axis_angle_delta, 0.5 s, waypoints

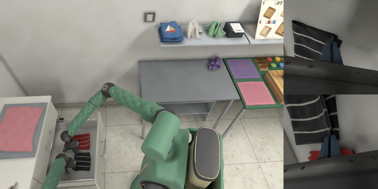R 754 -133 409, -28 22 -94, 94 26 -22, 4. L 723 -16 410, -19 -10 -98, 94 25 -21, 4. Base. Camera 123 429 2120, 10 -60 -79, -98 -21 3

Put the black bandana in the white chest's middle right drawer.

right position: 0.1 0.0 -0.3; rotation: 0.36 -0.92 -0.14 0.3; gripper: 0.5
left position: 0.2 0.0 -0.3; rotation: 0.50 -0.86 0.10 0.3; gripper: 0.1
base: 0.0 0.0 0.1
